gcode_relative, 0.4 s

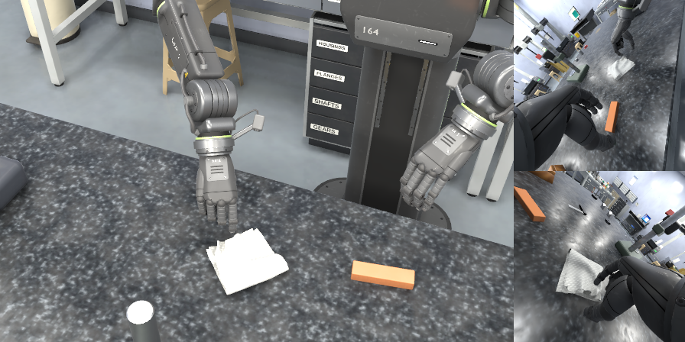R 619 -166 53, 5 4 -100, 88 47 7, 26, tips 11 9 105, 18 58 105, 5 36 63, -8 34 55, -18 33 50. L 521 128 148, 0 0 -100, -81 59 0, 49, tips 13 -8 104, 18 -70 105, 3 -70 105, -10 -70 102, -23 -72 92. Camera 1239 143 836, -66 -27 -70, -38 93 0

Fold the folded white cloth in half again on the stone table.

T1 G91 G1 X3.4 Y2.4 Z-1.7 A0.2 B0.9 C-15.7 S26.2
T2 G91 G1 X0.0 Y0.0 Z0.0 A0.0 B0.0 C0.0 S49.4
